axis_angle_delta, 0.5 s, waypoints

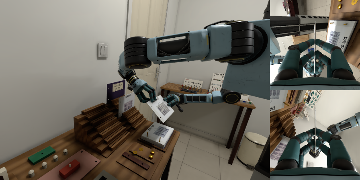R 375 115 181, -29 95 11, -54 -26 80, 0, tips 19 -5 130, 19 6 131, -19 6 131, -19 -5 131. L 370 232 215, -74 -35 -57, 52 24 -82, 0, tips 18 6 129, 19 -7 131, -19 -7 131, -19 6 130. Base. Camera -101 684 454, 78 -56 -28, -56 -83 8

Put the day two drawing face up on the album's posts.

right position: 0.2 -0.3 -1.5; rotation: -0.66 0.74 -0.08 6.5; thumb: 0.0 3.0 -2.2; index: 0.0 -4.3 -3.8; middle: 0.0 -4.1 -3.7; ring: 0.0 4.1 -3.8
left position: 1.7 1.1 1.7; rotation: 0.42 -0.91 0.00 14.6; gripper: 2.2; thumb: 0.0 1.2 0.1; index: 0.0 -1.2 0.0; middle: 0.0 -1.2 0.0; ring: 0.0 1.2 0.0
base: 0.0 0.0 0.0
